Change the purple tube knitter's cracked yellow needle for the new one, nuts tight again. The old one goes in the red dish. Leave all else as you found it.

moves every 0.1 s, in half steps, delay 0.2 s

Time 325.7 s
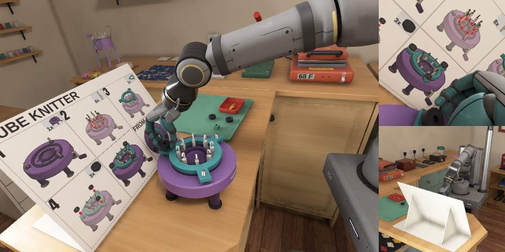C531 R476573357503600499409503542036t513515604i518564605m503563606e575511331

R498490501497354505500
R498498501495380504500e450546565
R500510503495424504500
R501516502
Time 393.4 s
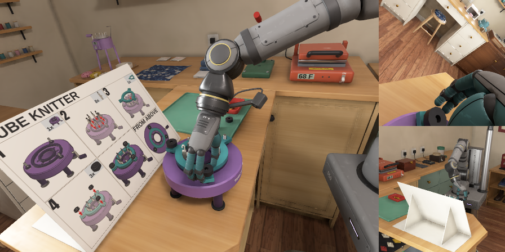C531 R501574332501600502447502415036t513515604i518564605m503564605e588503343

R503500503500460500500
hold
R501500502
hold
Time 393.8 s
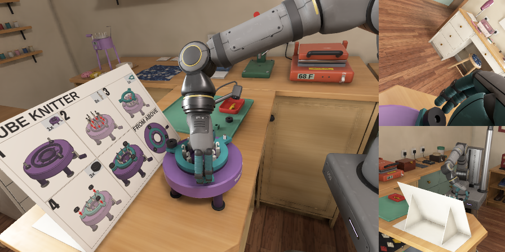C531 R501574332500600501487501401036t513515604i518564605m503564605e576509345

Rt500502500i500498500m500499500
Rt500505500i500495500m500496500
hold
Rt500504500i500495500m500496500
Rt500504500i500495500m500496500
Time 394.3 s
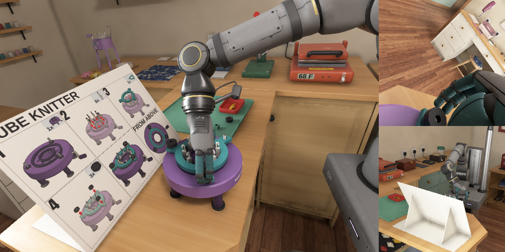C531 R501574332500600501488501401031t513517604i518561605m503562605e576509345

Rt500504500i500495500m500496500
Rt500504500i500495500m500496500
Rt500499500i500500499m500496500
R500500503499502498500m500496501
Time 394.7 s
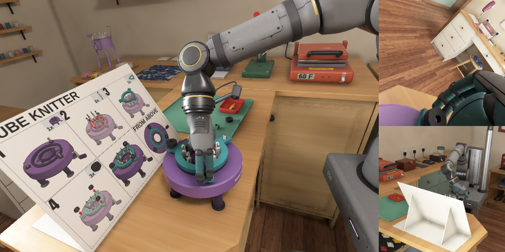C531 R501574332500600501488501401023t513520605i518556606m503557605e576509345

R498500501500532500500t500501500i500498500m501500500
R498500501500572500500t500509498i500494499m500499499
R500500500500606500500t501516496i499489498m500497498
R500498500498622501500t502516496m500496498
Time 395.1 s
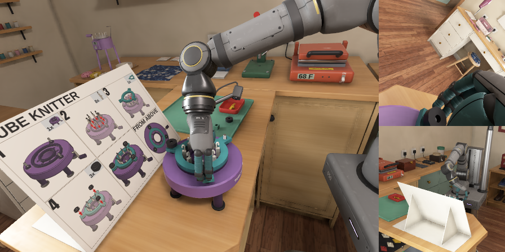C531 R501574332500600501480501402023t513520605i518556605m503555606e576509345

R500498500498626501500t503516496i499489497
R498498501500624503500t504518495i499488496m501496499
R500498500500614503500t504520494i499487495m500495498
R500498500500600503500t504520494i499486495
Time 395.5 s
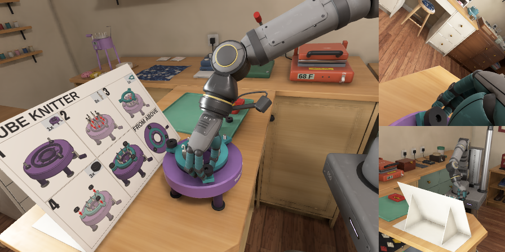C531 R501574332502600501424502435020t511522604i518554605m503554605e590503342

R500500500500588503500
R497498500498582501500i500485495
R497498500498580501500
R497498500501580502500
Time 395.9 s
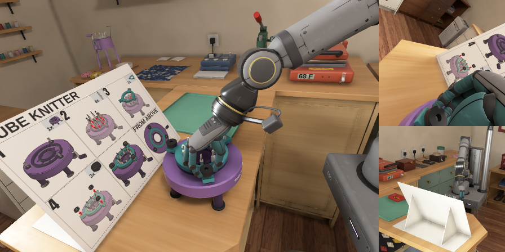C531 R500574332501600500401501487019t511523604i517555605m503554605e599500340

R497498500501582502500
R497498500503582503500
R497498500503566503500t506519494m501494498
R497498500503542503500
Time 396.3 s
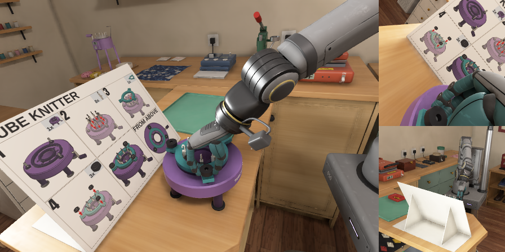C531 R500574332501600499405502531019t511523604i519555605m503554605e599500339

hold
hold
hold
R497498500502500499500
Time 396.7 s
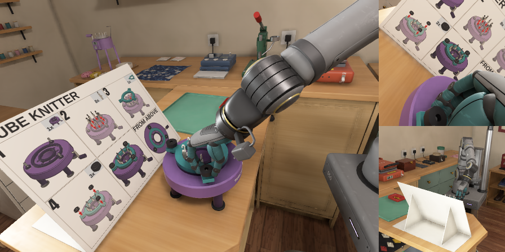C531 R500574332500600499415500553019t511523604i519555605m503554605e596501336

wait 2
Rt505514496i499489497m500496499
Rt501504499i499497499m500499499
Rt500499500i500501500m500501500
Rt500499500i500501500m500502500
Rt500499500i500502500m500502500
Rt501498500i500502500m500503500
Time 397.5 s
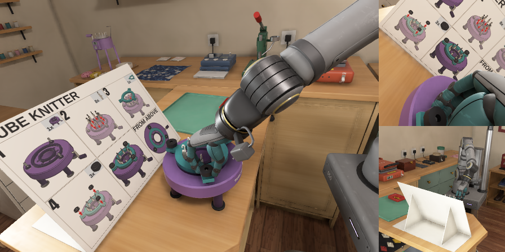C531 R500574332500600500415500553021t511521604i518555605m503555605e596501336

Rt501494500i500507500m500506500
Rt502493500m500506500
Rt501496500i499505500m500505500
Rt501499500
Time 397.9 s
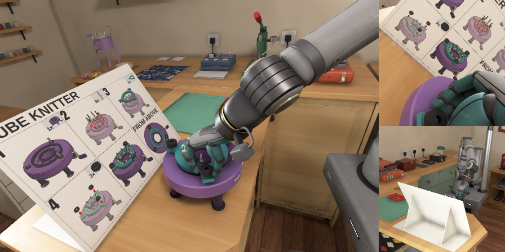C531 R500574331500600500415500553028t511518604i519559606m503559605e596501336

R501500502500492500500
R501500502499462498500
R501500502499432498500
R501500502499414498500
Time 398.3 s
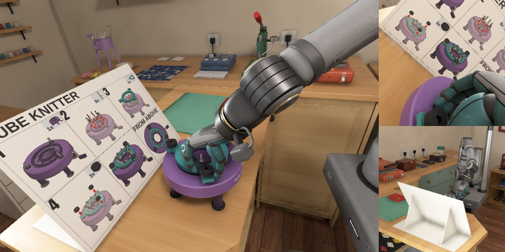C531 R500574331500600500415500552036t512515604i518563606m503563605e596501336

R503498503500410500500
R500498503500410503500
R498496504500410503500
R498498504500406503500
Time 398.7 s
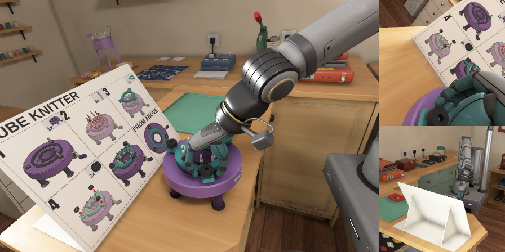C531 R500575331502600500401502513036t512515604i518563606m503564605e599500339

R498496504498396501500
R498496501498384501500
R497496500497374503500
R497496500497370503500
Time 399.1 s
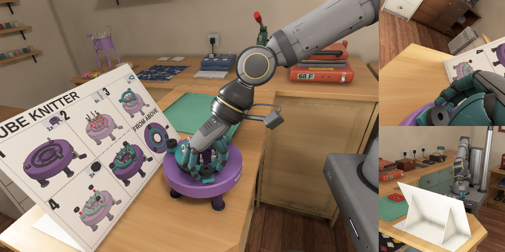C531 R501575332502600501407503463036t512515604i518563606m503564605e597501341

R498498501498368501500
R500500503497380500500
R503500503499418498500
R503500503499456498500
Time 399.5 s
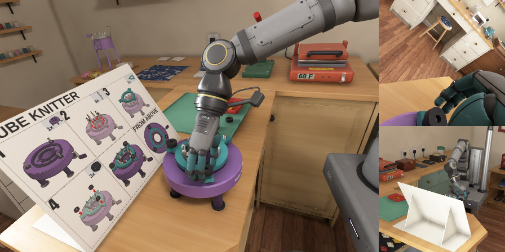C531 R501574332500600502454502411036t512515604i518563606m503564605e584505343

hold
hold
hold
Rt500502500i500498500m500499500
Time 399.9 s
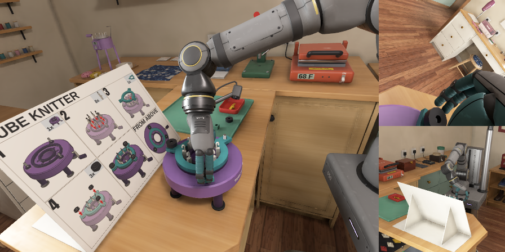C531 R501574332500600502488502401036t512515604i518563606m503564605e576509345

Rt500506500i500494500m500496500
hold
Rt500505500i500494500m500496500
Rt500504500i500494500m500496500
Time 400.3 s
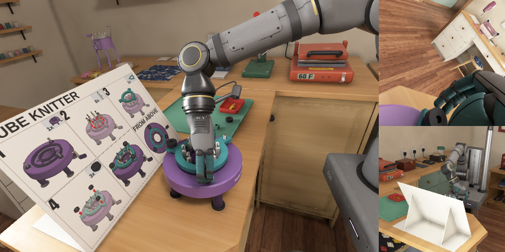C531 R501574332500600502489502401030t512518604i518560606m503561605e576509345

Rt500504500i500494500m500496500
R498500501498502501500t500499500i500499499m500496500
R498500501500530500500m500496500
R498500501500568500500t500502499i500497499m501500500
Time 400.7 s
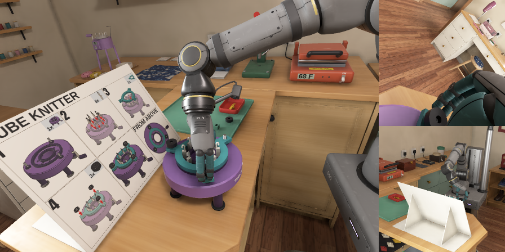C531 R501574332500600502489502401022t513521605i518555606m503557605e576509345

R498500501500604500500t501511498i500491499m500499500
R498500501498622501500t502517495i499488497m500497498
R498500501498626501500i499488497m500495498
R500500503500622500500t502518495i499487496m500495498
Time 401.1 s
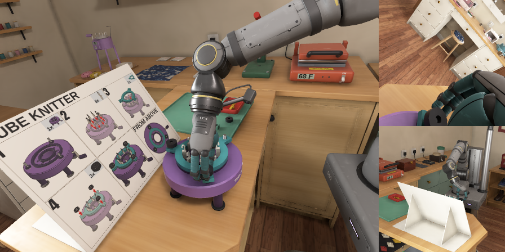C531 R501574331501600502453502412021t512521604i518554606m504556605e582506344

R498498501501614502500t502519494i499486495m500494498
R498498501500600503500t502520494i499485495
R498500501500590503500
R498500501500584503500t503519494
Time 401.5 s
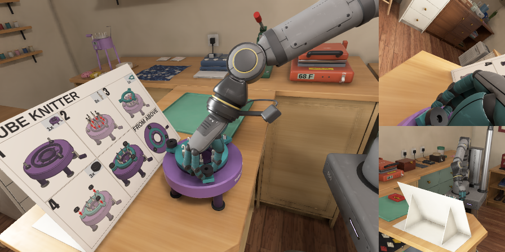C531 R501574331502600501408503461019t512523604i518554606m503556605e595501341

R498500501500582503500
R497498503501580502500
R498498504501580502500
R498498504501582502500
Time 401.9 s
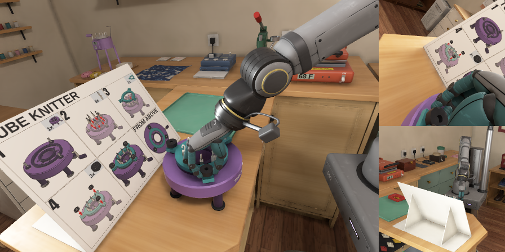C531 R500574331501600500400501508019t512524604i519554606m503557605e600500340

R498498504501570502500
R498498504
R498498504503522500500t503515496i498487496
Rt503512496i498489496m501494498
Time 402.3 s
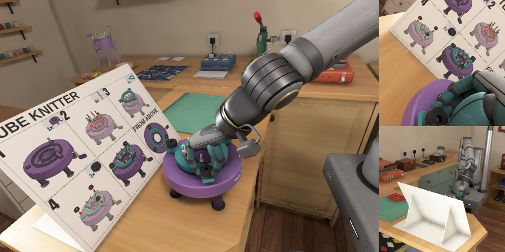C531 R500574331500600499412501548019t512524604i519554606m503556605e597501337

Rm501495498
Rt502513496
Rt501511498i500492498m500497499
Rt500504500i500497500m500499500
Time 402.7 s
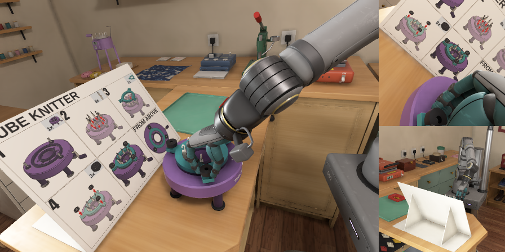C531 R499574332500600500415500553020t513522604i517554605m503555605e596501336

Rt500499500i500501500m500501500
Ri500501500m500502500
Rt500498500i500502500m500502500
Rt500498500i500502500m500503500
Rt500495500i499507499m500505500
Rt500494500i500508499m500505500
Rt500496500i500506499m500504500
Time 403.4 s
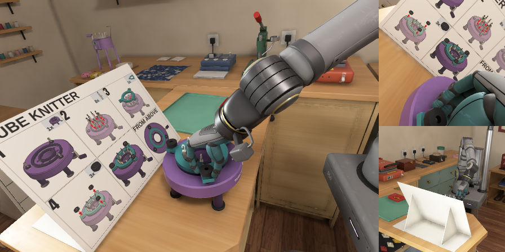C531 R500574332500600500415500553026t513519605i518557606m503559605e596501336

hold
R501500502500494500500
R501500502500466500500
R501500502499434498500
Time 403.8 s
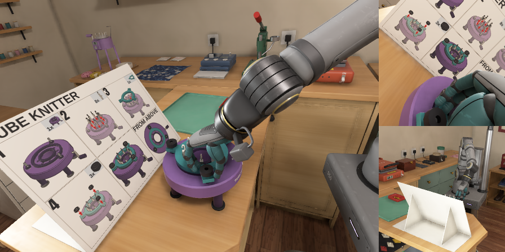C531 R500574332500600500415500553036t513515605i518564605m503563605e596501336

R501500502499414498500
R500498503500408500500
R500498503498410501500
R498496504500410503500
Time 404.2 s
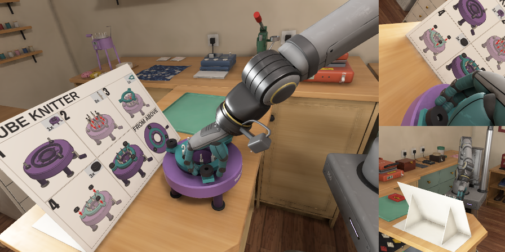C531 R500574331502600500402502521036t513515605i518564605m503563605e598500338

R498498504500408503500
R497496503500396503500
R498498501498386501500
R497496500497376503500
